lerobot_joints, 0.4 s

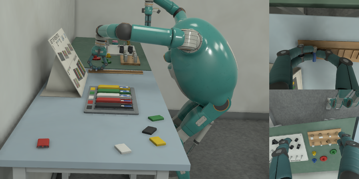R joints -40 94 104 121 -60 115 126, 283 -421 230, 0 0 -100, 0 100 0, 126, tips 0 -75 146, 12 74 147, -12 74 147. L joints 121 37 -86 79 -89 80 -107, 583 3 14, 12 1 -99, -99 -8 -12, 4, tips 0 13 129, 12 -9 130, -12 -9 130. Torso joints 358. Base. Camera 347 2093 537, 0 -96 -29, -100 -2 6
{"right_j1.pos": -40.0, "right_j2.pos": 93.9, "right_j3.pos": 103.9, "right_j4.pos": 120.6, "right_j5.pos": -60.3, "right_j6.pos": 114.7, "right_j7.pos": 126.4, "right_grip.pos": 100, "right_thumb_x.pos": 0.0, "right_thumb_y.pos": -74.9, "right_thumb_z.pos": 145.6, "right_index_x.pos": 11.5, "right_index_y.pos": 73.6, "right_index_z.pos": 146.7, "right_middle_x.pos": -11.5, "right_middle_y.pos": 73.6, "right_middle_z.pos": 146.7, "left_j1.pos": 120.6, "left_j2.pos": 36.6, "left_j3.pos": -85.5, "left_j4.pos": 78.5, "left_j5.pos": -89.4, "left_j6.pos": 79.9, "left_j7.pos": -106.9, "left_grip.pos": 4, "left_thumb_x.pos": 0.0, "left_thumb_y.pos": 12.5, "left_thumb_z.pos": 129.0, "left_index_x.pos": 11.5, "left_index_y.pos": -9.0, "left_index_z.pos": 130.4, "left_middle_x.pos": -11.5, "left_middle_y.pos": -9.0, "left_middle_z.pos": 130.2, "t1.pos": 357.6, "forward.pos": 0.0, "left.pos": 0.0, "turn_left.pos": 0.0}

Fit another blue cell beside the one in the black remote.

{"right_j1.pos": -39.9, "right_j2.pos": 93.9, "right_j3.pos": 104.0, "right_j4.pos": 120.7, "right_j5.pos": -60.2, "right_j6.pos": 114.8, "right_j7.pos": 126.5, "right_grip.pos": 100, "right_thumb_x.pos": 0.0, "right_thumb_y.pos": -74.9, "right_thumb_z.pos": 145.6, "right_index_x.pos": 11.5, "right_index_y.pos": 73.6, "right_index_z.pos": 146.8, "right_middle_x.pos": -11.5, "right_middle_y.pos": 73.6, "right_middle_z.pos": 146.8, "left_j1.pos": 123.9, "left_j2.pos": 39.8, "left_j3.pos": -84.2, "left_j4.pos": 80.8, "left_j5.pos": -86.3, "left_j6.pos": 83.3, "left_j7.pos": -99.5, "left_grip.pos": 0, "left_thumb_x.pos": 0.0, "left_thumb_y.pos": 8.0, "left_thumb_z.pos": 127.0, "left_index_x.pos": 11.5, "left_index_y.pos": -5.0, "left_index_z.pos": 128.5, "left_middle_x.pos": -11.5, "left_middle_y.pos": -5.0, "left_middle_z.pos": 128.2, "t1.pos": 357.1, "forward.pos": -0.1, "left.pos": 0.2, "turn_left.pos": 0.0}
